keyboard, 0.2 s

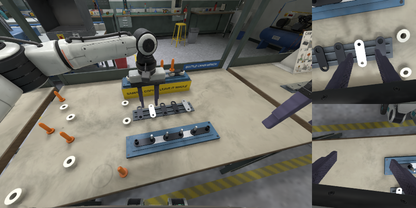R 390 251 164, 0 100 0, -100 0 0, 128. L -31 354 342, 1 100 0, -98 1 -20, 52. Base. Camera 449, 0 72 69, 100 0 0

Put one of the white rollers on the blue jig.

L> a39 f3 w20 z3
